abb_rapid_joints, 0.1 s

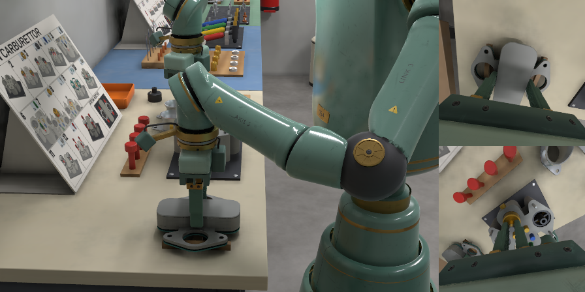R joints 97 33 -107 114 -121 89 -87, 403 -117 119, 0 0 -100, -62 -78 0, 13. L joints 44 31 -50 103 97 -131 83, 439 175 41, 0 0 -100, -28 -96 0, 60. Torso joints 372. Base. Camera 590 1008 529, -20 -89 -40, -98 22 -1
T_ROB_R: MoveAbsJ [97.4,33.0,-106.6,113.7,-121.0,89.3,-86.8], vmax, fine, tool0;
T_ROB_R: g_MoveTo 12.9;
T_ROB_L: MoveAbsJ [44.4,31.0,-50.2,103.1,97.5,-131.1,82.7], vmax, fine, tool0;
T_ROB_L: g_MoveTo 59.8;
Set_torso [372.4];
Set_base [0.0,0.0,0.0];

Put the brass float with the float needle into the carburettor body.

T_ROB_R: MoveAbsJ [97.0,32.9,-106.7,113.4,-121.3,89.0,-86.7], vmax, fine, tool0;
T_ROB_R: g_MoveTo 9.3;
T_ROB_L: MoveAbsJ [44.5,31.0,-50.3,103.2,97.6,-131.2,82.9], vmax, fine, tool0;
T_ROB_L: g_MoveTo 53.8;
